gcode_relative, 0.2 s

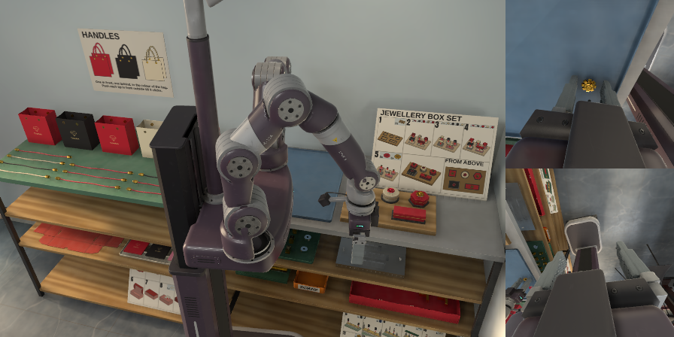R 329 -117 251, 0 0 -100, 0 -100 0, 94. L 65 331 19, 0 0 -100, -15 -99 0, 44. Base. Camera 245 -1033 1122, -15 81 -57, 99 15 -6

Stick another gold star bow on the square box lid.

T2 G91 G1 X0.1 Y0.4 Z0.0 A0.0 B0.0 C0.0 S42.4
